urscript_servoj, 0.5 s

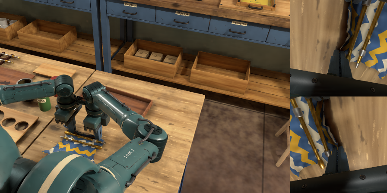R joints 68 13 -83 73 69 -86 -31, 503 -33 13, 0 0 -100, 100 1 0, 2. L joints 61 19 -72 80 61 -91 -34, 500 77 13, 1 0 -100, -100 0 -1, 2. Torso joints 387. Base. Camera -148 -415 816, 74 23 -63, 33 -94 4
servoj([1.1882, 0.2276, -1.4426, 1.2724, 1.2049, -1.5007, -0.5444]) # right
rq_move(250) # right
servoj([1.0590, 0.3396, -1.2565, 1.3914, 1.0692, -1.5950, -0.5992]) # left
rq_move(251) # left
set_torso([0.387])
set_base([0.000, 0.000, 0.0000])

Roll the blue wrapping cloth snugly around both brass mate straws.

servoj([1.1862, 0.2654, -1.4508, 1.3679, 1.1520, -1.4797, -0.4740]) # right
rq_move(247) # right
servoj([1.0570, 0.3626, -1.2624, 1.4582, 1.0374, -1.5934, -0.5588]) # left
rq_move(247) # left
set_base([0.000, 0.000, 0.0003])
